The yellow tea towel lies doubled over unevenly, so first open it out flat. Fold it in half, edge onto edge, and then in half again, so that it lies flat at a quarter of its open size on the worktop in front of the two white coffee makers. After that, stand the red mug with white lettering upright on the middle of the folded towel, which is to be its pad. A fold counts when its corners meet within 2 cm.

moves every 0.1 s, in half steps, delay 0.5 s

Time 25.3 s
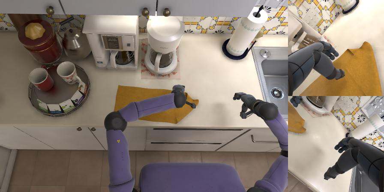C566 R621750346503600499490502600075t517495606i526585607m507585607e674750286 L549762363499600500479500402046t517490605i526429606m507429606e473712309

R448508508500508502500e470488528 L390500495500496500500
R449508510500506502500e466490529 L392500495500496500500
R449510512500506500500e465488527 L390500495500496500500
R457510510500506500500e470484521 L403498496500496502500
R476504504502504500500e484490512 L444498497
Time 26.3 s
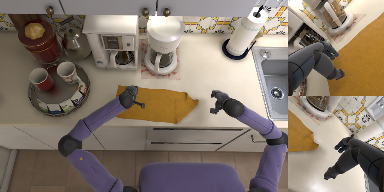C566 R594757352502600498504502600075t517495606i526585607m507585607e658745301 L490764362500600500487500401046t517490605i526429606m507429606e431718286

hold
R503498497
hold
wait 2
Rt500499500i500501500m500501500
Rt500494498i500506498m500506498
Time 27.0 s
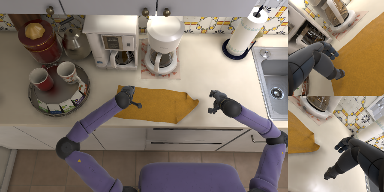C566 R593757352502600499505501600075t517495606i526585607m507585607e658745301 L488764362499600500488500401046t517490605i526429606m507429606e430718285

Rt500485494i500516494m500515494
Rt499479489i500522489m500521489
Rt499480487i500521488m500521488
Ri500514490
Rt501494494i500507495m500507495
Rt501498497
Rt501499498
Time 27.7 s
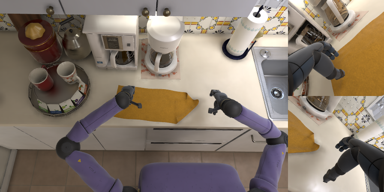C566 R594757352502600499505501600083t517486603i526595603m507595603e658745301 L488764362499600500488500401046t517490605i526429606m507429606e430718286

R487500499 L500504498
R446510505500502500500 L500532500
R408518509 L498552500
R394522511500502500500 L496548501
R397522508500504500500 L498532500
